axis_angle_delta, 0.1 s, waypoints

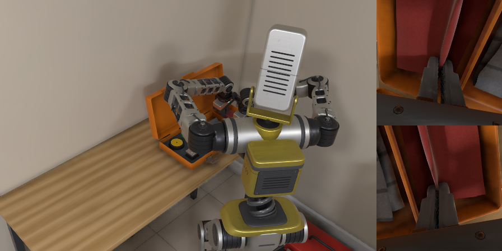R 454 -63 24, 29 -9 -95, 59 -77 25, 2. L 542 5 25, 25 -14 -96, -59 77 -26, 6. Base. Camera -1032 485 1208, 78 -15 -61, -15 -99 6

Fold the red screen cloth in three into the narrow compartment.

right position: 0.0 0.0 0.0; rotation: 0.91 0.36 0.21 0.5; gripper: 2.0
left position: 0.0 0.0 0.0; rotation: 0.97 0.22 -0.07 0.7; gripper: 2.0
base: 0.0 0.0 0.0
